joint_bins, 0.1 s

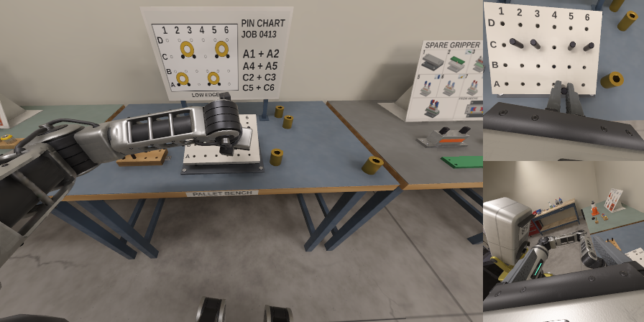R joints 86 34 -29 82 -38 88 -22, 379 -107 520, -31 94 -16, 95 28 -15, 110. L joints 74 29 -78 112 -140 93 73, 510 77 122, 63 3 -77, -4 -100 -7, 11. Torso joints 378. Base. Head 6 44. Camera 122 8 435, 71 7 -70, 10 -99 0

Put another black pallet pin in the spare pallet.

129 128 128 127 128 128 128 255 127 125 126 124 126 126 129 0 127 128 128 128 128 128
